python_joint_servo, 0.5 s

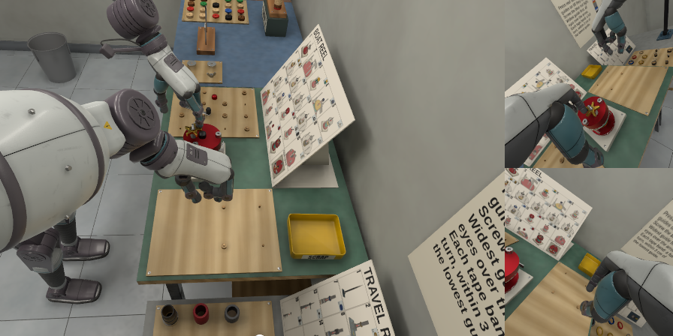R joints 108 56 -124 120 38 -54 87, 623 -235 169, 0 0 -100, 100 -1 0, 11, tips 22 36 153, 23 80 155, 9 55 92. L joints 94 44 -112 123 36 -53 70, 551 36 145, 0 0 -100, -86 50 1, 60, tips 21 -3 153, 20 -113 154, 9 -54 93. Torso joints 559. Base. Camera 643 -603 728, 11 62 -78, 99 -7 8
right.servo_j([1.879, 0.985, -2.172, 2.086, 0.663, -0.946, 1.514])
right.gripper.move(0.011)
right.move_thumb(0.022, 0.036, 0.153)
right.move_index(0.023, 0.080, 0.155)
right.move_middle(0.009, 0.055, 0.092)
left.servo_j([1.640, 0.765, -1.949, 2.149, 0.628, -0.928, 1.230])
left.gripper.move(0.060)
left.move_thumb(0.021, -0.003, 0.153)
left.move_index(0.020, -0.113, 0.154)
left.move_middle(0.009, -0.054, 0.093)
torso.move(0.559)
base.move(0.000, 0.000, 0.000)

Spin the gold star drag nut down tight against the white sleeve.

right.servo_j([1.880, 0.986, -2.172, 2.087, 0.662, -0.947, 1.514])
right.move_thumb(0.021, 0.035, 0.153)
left.servo_j([1.626, 0.718, -1.930, 2.131, 0.629, -0.953, 1.245])
left.gripper.move(0.061)
left.move_index(0.022, -0.115, 0.155)
left.move_middle(0.009, -0.054, 0.092)
